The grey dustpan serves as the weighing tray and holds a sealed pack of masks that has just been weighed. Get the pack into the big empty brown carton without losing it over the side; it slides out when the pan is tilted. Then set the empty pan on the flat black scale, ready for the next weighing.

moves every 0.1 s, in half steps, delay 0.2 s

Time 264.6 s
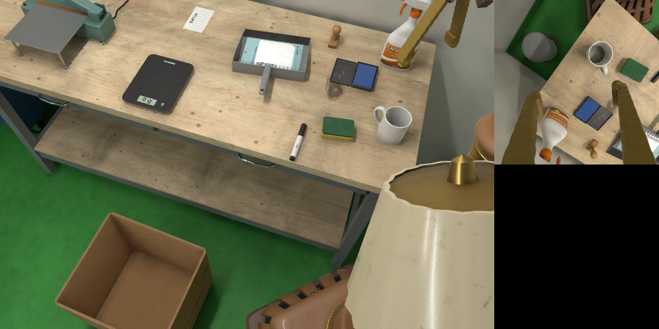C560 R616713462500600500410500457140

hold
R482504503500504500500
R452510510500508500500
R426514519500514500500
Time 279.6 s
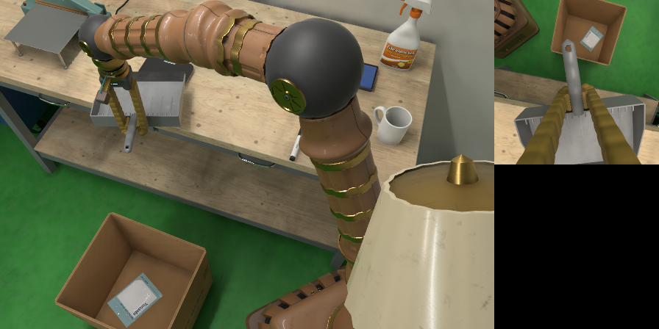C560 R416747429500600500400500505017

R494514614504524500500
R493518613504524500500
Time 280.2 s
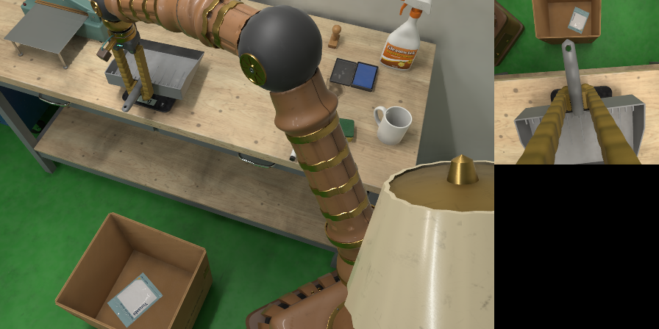C560 R414754464500600500404500530017

R498552516
R499534503
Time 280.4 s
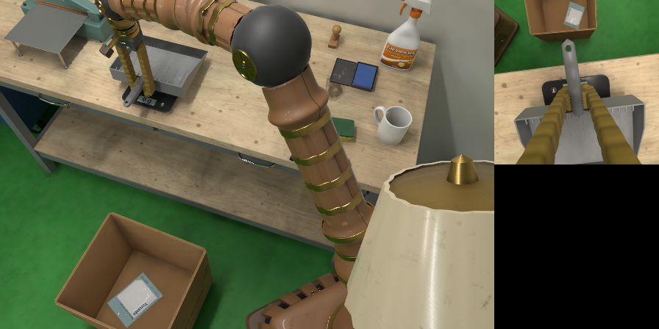C560 R414759468500600500405500533017

R499516498
R500506500
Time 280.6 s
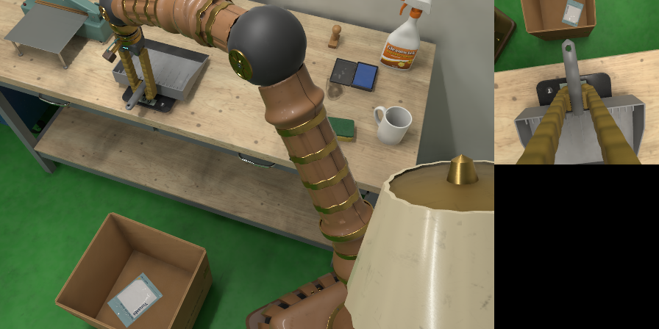C560 R414764470500600501406499533017

hold
hold
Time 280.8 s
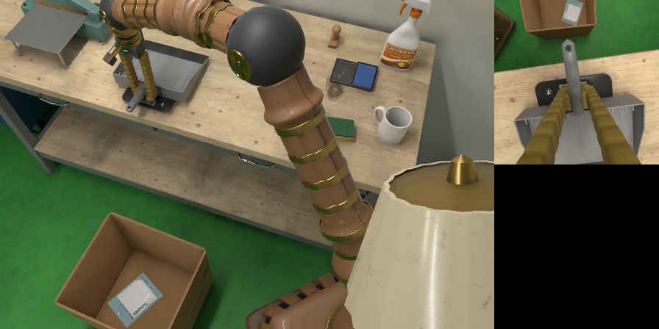C560 R414765469500600502406499533017

R500502500500500500527
hold
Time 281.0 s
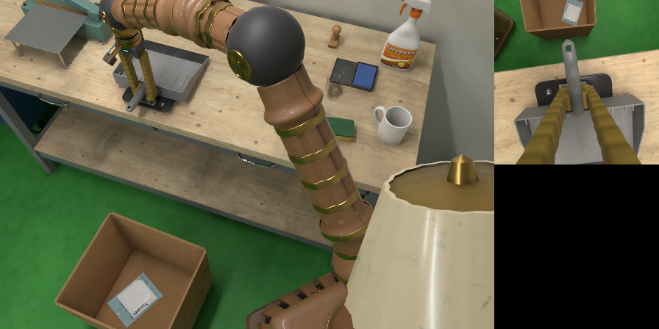C560 R414765469500600501406499533017

hold
hold
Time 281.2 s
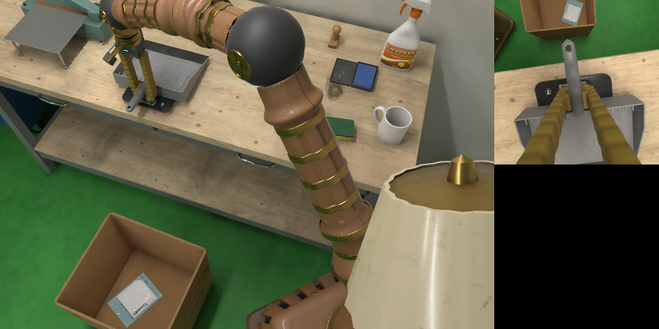C560 R414765469500600501406500533017

hold
hold
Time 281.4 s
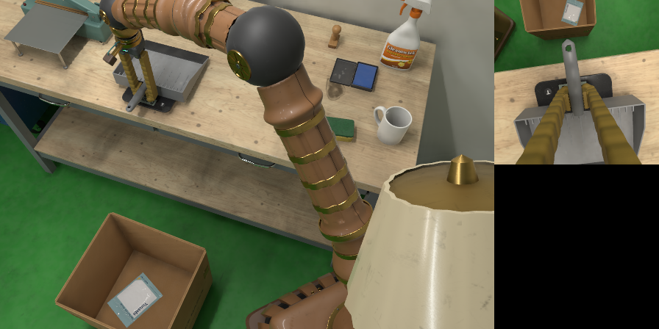C560 R414766469500600501406500533029

hold
hold
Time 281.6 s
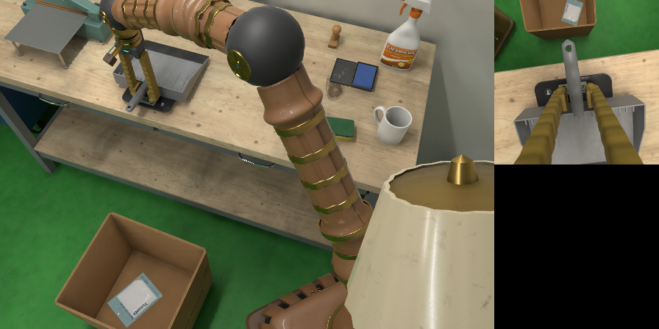C560 R414766469500600501406500533042

hold
R499488496502502499500
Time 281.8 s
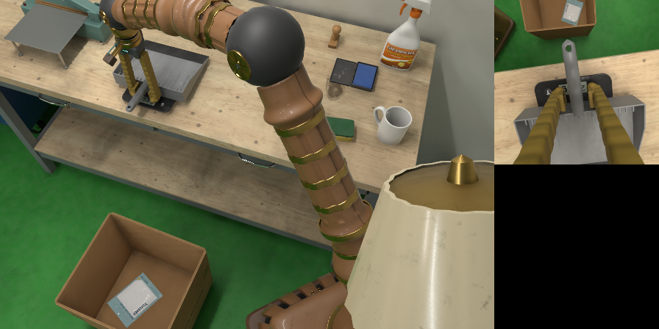C560 R414766469500600501406499533044

R496468489502502499540
R497442486500502500540
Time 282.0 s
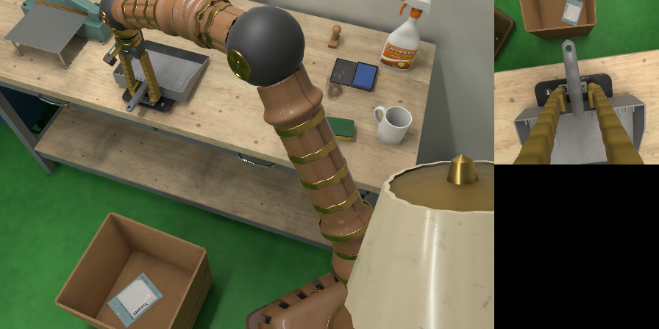C560 R414765469500600502406500534044

R497420488500500500540
R497410493500500500540
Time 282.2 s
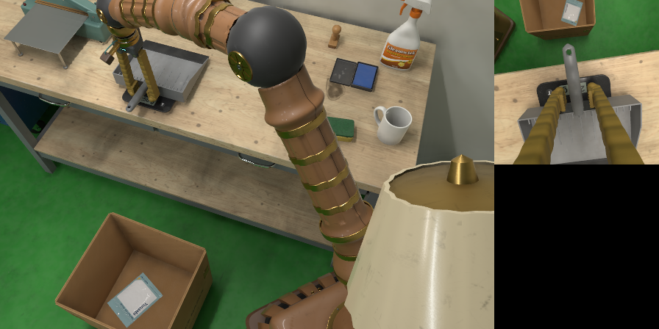C560 R413759468500600502406499534044

R497406493500500500540
R498412494497500499540
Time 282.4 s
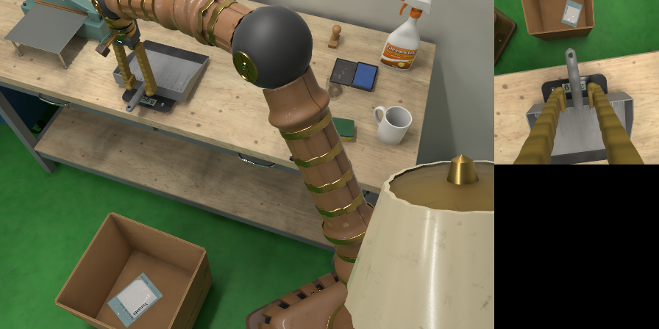C560 R413750467500600502406499534046

R498426494497500499540
R500452496500500500540
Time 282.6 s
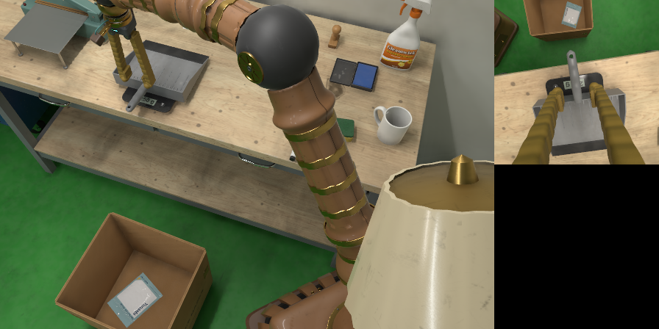C560 R413740466500600502406499534062

R501476497500500500540
R499496498500500500533
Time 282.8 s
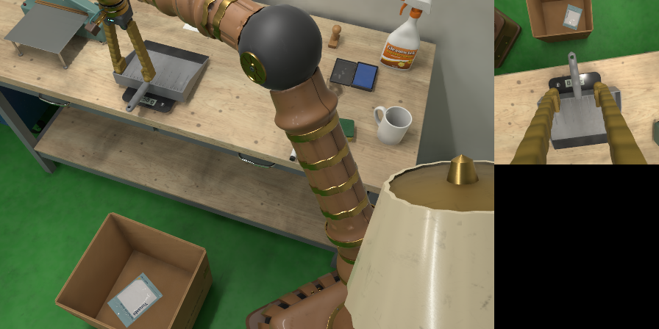C560 R413734466500600502406499534079

hold
hold
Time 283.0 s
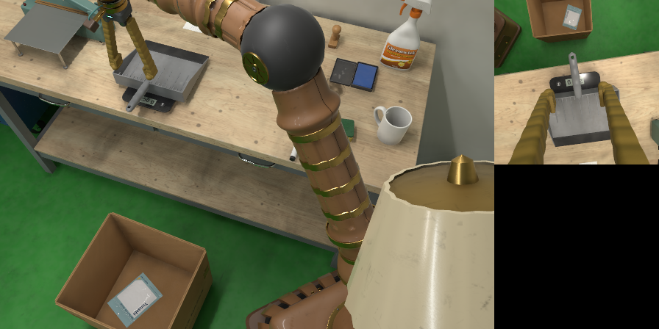C560 R413734465500600502406499534097

hold
hold
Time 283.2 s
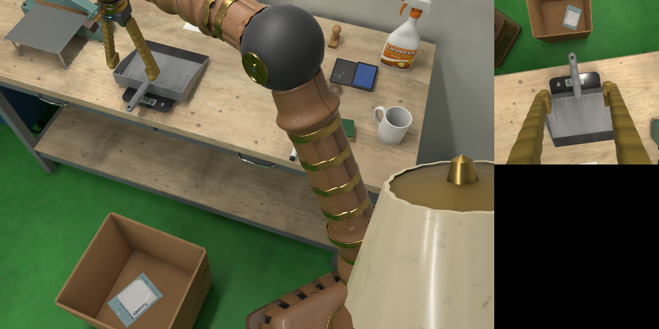C560 R412734465500600502406499534111

hold
hold
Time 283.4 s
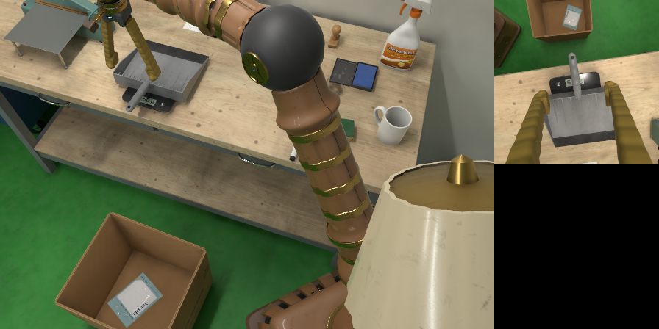C560 R412734465500600502406499534112

hold
hold
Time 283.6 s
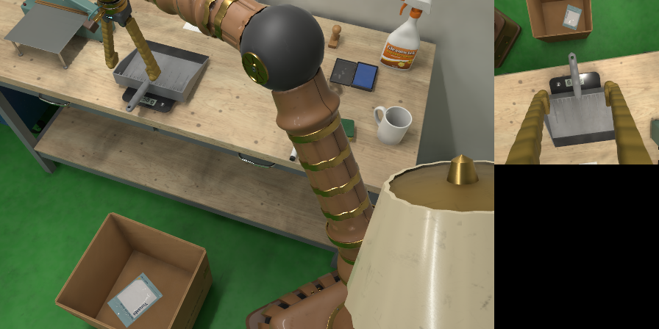C560 R412734465500600502406499534112

hold
hold
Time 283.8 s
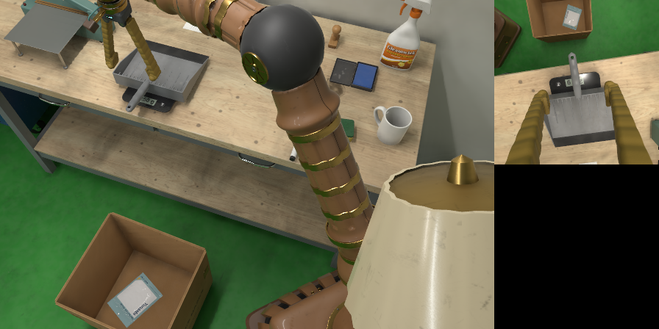C560 R412734465500600502406499534112

hold
